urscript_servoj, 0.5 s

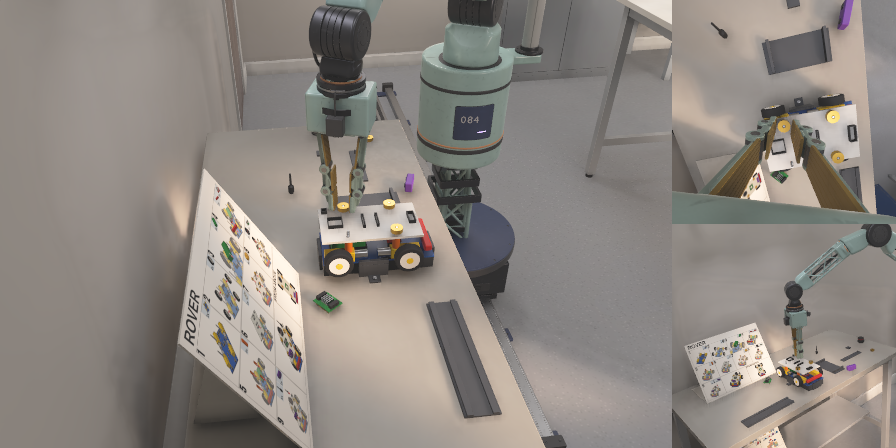R joints 31 47 77 0 56 168, 814 -483 124, 0 -1 -100, 32 95 -1, 30. Torso joints 104. Base. Camera 1847 -574 798, -81 6 -58, 9 100 -3
servoj([0.5495, 0.8230, 1.3470, -0.0076, 0.9715, 2.9241])
rq_move(212)
set_torso([0.104])
set_base([0.000, 0.000, 0.0000])

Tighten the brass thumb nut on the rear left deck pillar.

servoj([0.5497, 0.8201, 1.3501, -0.0068, 0.9678, 2.3729])
